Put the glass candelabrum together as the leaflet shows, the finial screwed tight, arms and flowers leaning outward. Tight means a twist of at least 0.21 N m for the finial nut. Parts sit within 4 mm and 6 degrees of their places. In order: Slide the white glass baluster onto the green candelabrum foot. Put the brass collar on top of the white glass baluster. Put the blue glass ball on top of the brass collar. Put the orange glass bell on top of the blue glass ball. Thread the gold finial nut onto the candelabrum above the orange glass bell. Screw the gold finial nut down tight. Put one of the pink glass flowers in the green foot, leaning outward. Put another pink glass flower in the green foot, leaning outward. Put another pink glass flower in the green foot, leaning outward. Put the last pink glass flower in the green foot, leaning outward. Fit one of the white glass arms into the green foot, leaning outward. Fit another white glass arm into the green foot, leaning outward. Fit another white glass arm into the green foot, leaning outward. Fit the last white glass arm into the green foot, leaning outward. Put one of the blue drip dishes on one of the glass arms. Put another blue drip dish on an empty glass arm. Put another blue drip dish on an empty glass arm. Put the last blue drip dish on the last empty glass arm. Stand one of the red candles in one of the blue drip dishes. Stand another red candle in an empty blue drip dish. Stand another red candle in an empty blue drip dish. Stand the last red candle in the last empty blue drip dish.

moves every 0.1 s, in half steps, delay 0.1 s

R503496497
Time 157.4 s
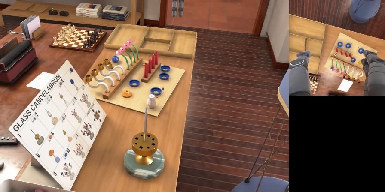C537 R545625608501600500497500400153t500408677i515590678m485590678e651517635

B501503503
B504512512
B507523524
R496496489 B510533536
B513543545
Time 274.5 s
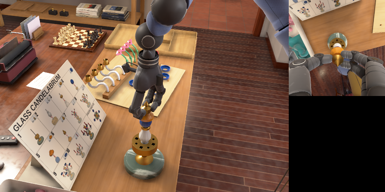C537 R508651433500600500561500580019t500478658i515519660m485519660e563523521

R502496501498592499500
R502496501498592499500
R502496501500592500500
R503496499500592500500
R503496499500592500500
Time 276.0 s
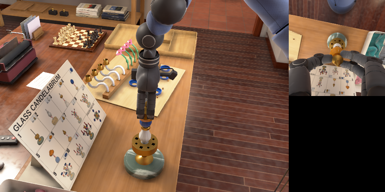C537 R509651434500600500483500401018t500478658i515517660m485520660e559534527

R500498500500562500500
R503498499500490500500
Rt500507497i500497497m500490496
hold
hold
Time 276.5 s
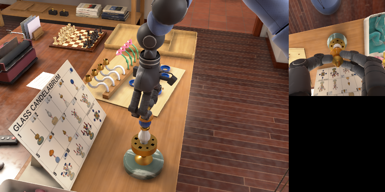C537 R509651434500600500455500411018t500479658i515517660m485521660e558535527

hold
hold
Rt500511495i500492496m500486494
R504498502500500500500t500516492i500488494m500482491
hold
Rt500516492i500487494m500481491
hold
R503496499500502500500
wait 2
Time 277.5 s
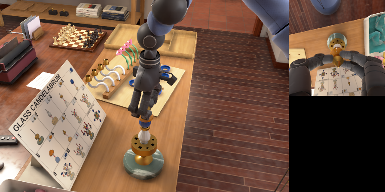C537 R509651434500600501454500411016t500480658i515516659m485521660e558535528

R504498500500508500500
R504498500500520500500
R503496499500524500500
R503496499500522500500
R503498499500514500500
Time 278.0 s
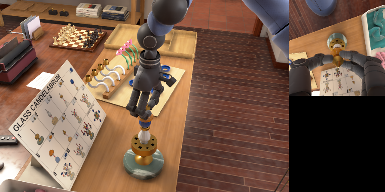C537 R509651434500600501445500417016t500480658i515516659m485522660e558535527

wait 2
Rt500512493i500491495m500484493
Rt500505503i500498504m500492501
Rt500486517i500524519m500515517
Rt500453522i500553523m500549521
Rt500438514i500566513m500560514
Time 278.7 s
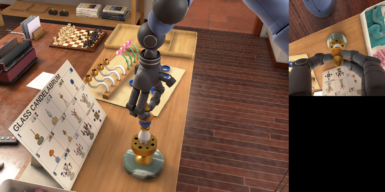C537 R509651434499600501440500420033t500473670i515527672m485529672e558535527

R503496499500502500500t500445502i500549501m500548502
Rt500473497
Rt500488497i500512497m500512497
Rt500495498
R503496499t500502499i500498499m500499499
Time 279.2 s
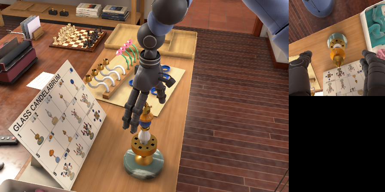C537 R509651434500600501439500421153t500410678i515588679m485588679e558535527

R503480499t500511499i500489499m500490499e510486498
R503458499m500490499e526464492
R504434500t500511499i500490499m500490499e533458491
R505418504t500508500i500489500m500489500
R496422529501508498500t500507500i500488500m500488500e544464505
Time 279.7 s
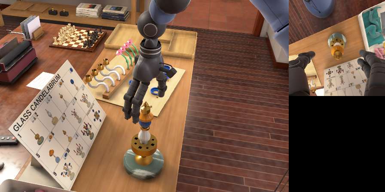C537 R509641434499600501439500421130t500423676i515576678m485576678e563528526

R486438560502514496500t500506500i500488500m500488500e550464510
R482468593503518495500t500506500i500488500m500489500e549478523
R477496617503518495500t500506500i500488500m500488500e545488527
R474512624504518495500t500507500i500488500m500488500e535502534
R474518624504518495500t500508500i500488500m500488500e531494519
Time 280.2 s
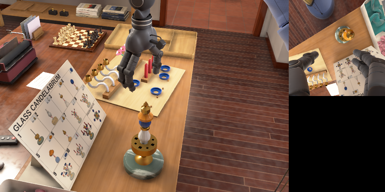C537 R503631457504600501429503430102t500433677i515557678m485558678e577521532

R474522624504518495500t500509500i500488500m500488500e525496514
R475522623506518496500t500510500i500488500m500488500e514512522
R474526624507518499500t500510500i500488500m500488500e504520524
R474528624507516499500t500509500i500488500m500488500e506496501
R475526625506516496500t500511500i500488500m500488500e500490491
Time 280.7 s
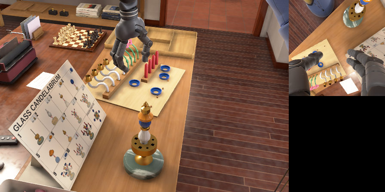C537 R495639492508600502418508444071t500447677i515539678m485540678e584523539

R475522623506516496500t500512500i500495500m500495500e489506499
R474526624507516499500t500512500i500495500m500495500e481520507
R473528626507518499500t500512500m500497500
R475526625508518497500t500502500
R475526625508516497500t500511497i500490498m500489498
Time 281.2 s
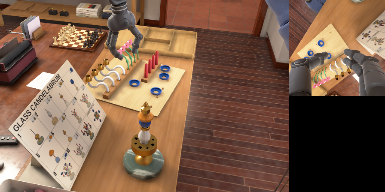C537 R487646527513599504410513458044t500464677i515530678m485530678e583524540

R475526623508516497500t500503500i500499500m500499500
R475528623508516497500t500511497i500494498m500493498e450536494
R473530622507516499500t500501501i500504501m500504501e444540492
R475532616507516499500t500500501
R480532605507514499500
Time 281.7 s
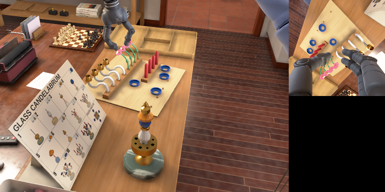C537 R479654561517598506405518474032t500472675i515526677m485526677e573532540

R483532589507510499500
R486532568507508499500i500501500
R491532549504506500500
R496526529
R500518513504502502500
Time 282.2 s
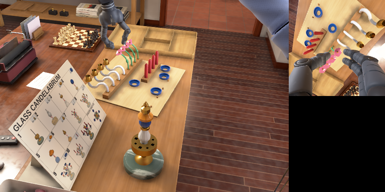C537 R474664581520598507404521483037t500470677i515529678m485528678e561544539

R503508503
hold
hold
hold
hold
R505514498
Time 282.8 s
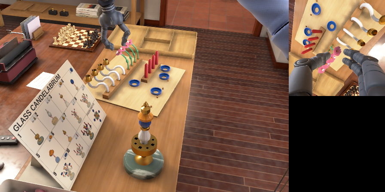C537 R474666582519598508403520484037t500470677i515529678m485528678e561546540

R509530500
R511536501
R511534501
R509528500
R506518501
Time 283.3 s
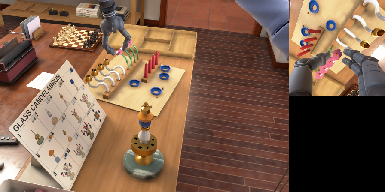C537 R475674583520598508404521484037t500470677i515529678m485528678e561550544

R505506498
hold
hold
hold
Rt500504500i500496500m500495500
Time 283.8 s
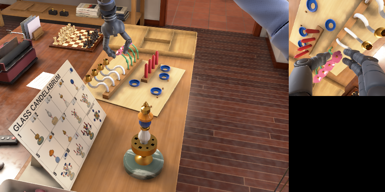C537 R476677583519598508403520484037t500470677i515529678m485528678e562551545

Rt500505500i500495500
Rt500505500m500494500
Rt500505500i500495500m500494500
Rt500505500i500495500m500495500
Rt500505500i500495500m500494500
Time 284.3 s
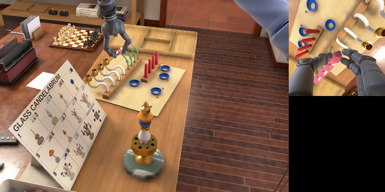C537 R476677583519598508403520484024t500476677i515523678m485522678e562551545

Rt500499500i500495500m500499500
Rt500501499i500499500m500498499
Rt500506498i500497499m500495498
Rt500512496i500495498m500492497
Rt500510497
hold
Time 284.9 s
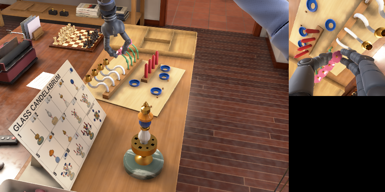C537 R476677583519598508403520484020t500478676i515520678m485520678e562551545

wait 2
R503484499
R503470499
R503462499
R503462497500498500500e485490480
R510462487498494499500
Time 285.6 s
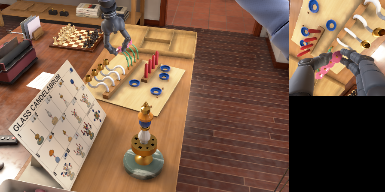C537 R476673583519598508403520484020t500478677i515520678m485520678e562549544

R519460473498490499500
R531456452497486501500e530456492
R546456433497482501500e547446498
R557460418497478501500t500509497i500494498e558452507
R563466410497476501500t500511496i500493497m500491497e561460511
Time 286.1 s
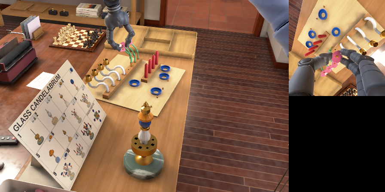C537 R482662573517598509406519472020t500478677i515520678m485520678e572536542

R566472405497474501500t500512496i500492497m500490497e561462511
R570476400496474500500e558464507
R573476395496474500500
R572478392496474500500
R566478390496474498500
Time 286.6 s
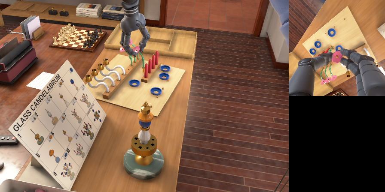C537 R500655547513599511415516450019t500478676i515519678m485520678e592523545

R560478389498474499500e529476494
R555478385497474501500e523478489
R552478383496472500500e516492499
R545478382496472498500e503502503
R540478380496472498500e490498493
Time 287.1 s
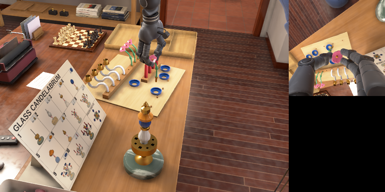C537 R517650516508599513431515429019t500478676i515519678m485520678e603516544

R535480375496472498500e477508498
R529478375498472499500e464518501
R522478376498472499500
R516478373498474499500
R511478371498474499500e437502464
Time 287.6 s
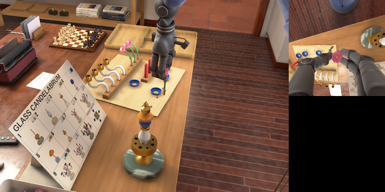C537 R526644483505599514453515413019t500478676i515519678m485520678e597515539

R506478371498472499500e434504461
R497478378498472499500
R494478378498474499500e446480427
R492480379498476499500e435500441
R486482386497476501500e441500438
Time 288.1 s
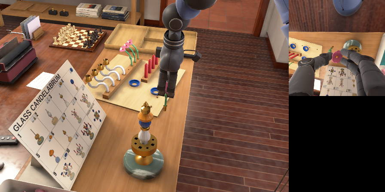C537 R526639448501599516477516404019t500478676i515519678m485520678e582508520

R481484388497476501500e453486419
R478488384498474499500
R475500392500474500500e447498414
R470518411500476500500e427532444
R469532448498480499500e420558483
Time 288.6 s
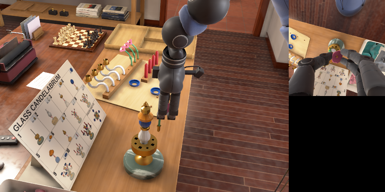C537 R521637418497598517500517402019t500478676i515519678m485520678e569504494

R474542490498488499500e430568518
R484536515497494501500t500510496i500493497m500492497e447562535
R494524517t500508497i500494498m500493498e465548532
R498510508e478530519
R502502501e488518508
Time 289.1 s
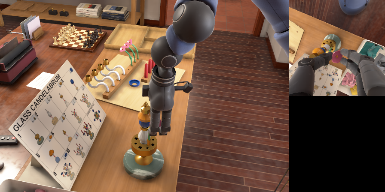C537 R515646414496599516511517402019t500478676i515520678m485520678e553518496

hold
R503498499
hold
hold
hold
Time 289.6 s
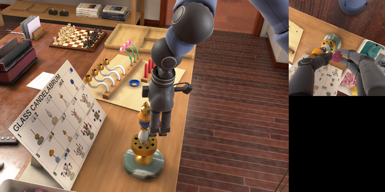C537 R515647414495599516511516402019t500478676i515520678m485520678e552520497

hold
R501498498
R500502500
R499506502502502501500
R499506502
R499506502500502500500
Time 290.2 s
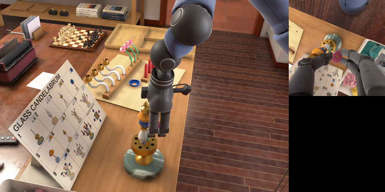C537 R514648415495598517510517402019t500478676i515520678m485520678e551520496

R502506501
R503506499
hold
R503500499
R503500499
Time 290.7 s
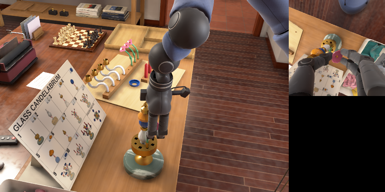C537 R514650415496599517509517402019t500478676i515520678m485520678e550521496

R503500499
R503500499
R503500499
R503502499
R503504499
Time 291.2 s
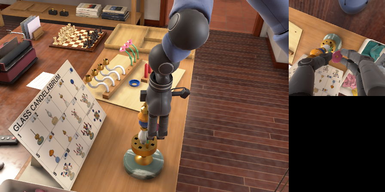C537 R514651415496599517509517402019t500478676i515520678m485520678e550521496

R503506499
R504506500
R504506500
R503506499
R503506499
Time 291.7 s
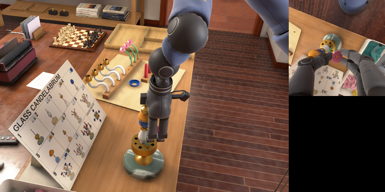C537 R514654415496599517509517402019t500478676i515520678m485520678e549522496

R503508499
R503508499
R503504499
R503500499
hold
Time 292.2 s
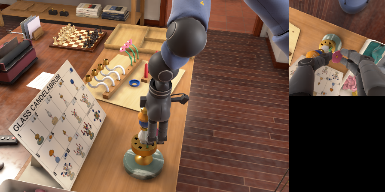C537 R514656415496599517509517402019t500478676i515520678m485520678e548523495

hold
Rt500504499i500497499m500496499
Rt500501500i500499500m500499500
R503498499500502500500t500499500i500501500m500501500
Rt500497500i500503500m500503500
Rt500497500i500504500m500504500
Rm500503500
hold
